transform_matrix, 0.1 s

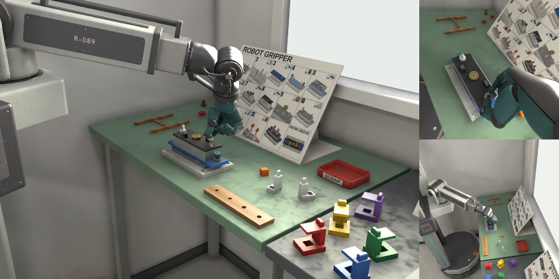R 398 -331 90, -36 16 -92, 92 21 -32, 0, tips 18 34 104, 19 60 104, 7 33 78, -8 30 70, -17 31 62. Base. Camera -479 -951 529, 75 54 -38, 58 -81 0
matrix: -0.145 0.923 -0.358 0.398 0.963 0.215 0.164 -0.331 0.228 -0.321 -0.919 0.090; gripper: 0.000; thumb: 0.018 0.034 0.104; index: 0.019 0.060 0.104; middle: 0.007 0.033 0.078; ring: -0.008 0.030 0.070; little: -0.017 0.031 0.062
base: 0.000 0.000 0.000

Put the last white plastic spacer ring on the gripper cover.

matrix: -0.145 0.923 -0.358 0.397 0.963 0.215 0.164 -0.331 0.228 -0.321 -0.919 0.084; thumb: 0.018 0.037 0.102; index: 0.019 0.058 0.103; middle: 0.007 0.033 0.077; ring: -0.008 0.030 0.069; little: -0.017 0.031 0.063
